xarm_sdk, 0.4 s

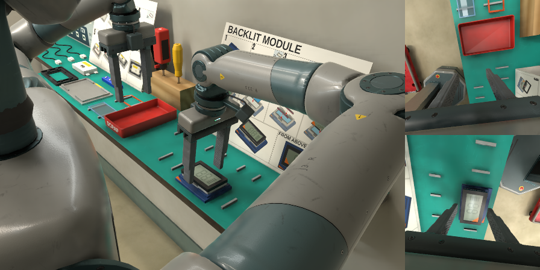R 397 291 41, -3 13 -99, -97 -24 0, 76. L 320 541 147, 0 0 -100, 97 23 0, 70. Camera 90 -356 550, 37 78 -50, 90 -43 -1
right.set_servo_cartesian([396.8, 290.6, 40.7, 179.9, 8.0, -76.3])
right.set_gripper_position(505)
left.set_servo_cartesian([319.8, 540.6, 147.2, 180.0, 0.0, 103.4])
left.set_gripper_position(465)

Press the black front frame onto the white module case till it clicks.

right.set_servo_cartesian([392.4, 290.3, 106.6, 179.9, 8.0, -76.3])
left.set_servo_cartesian([319.8, 540.8, 147.1, 180.0, 0.0, 103.4])
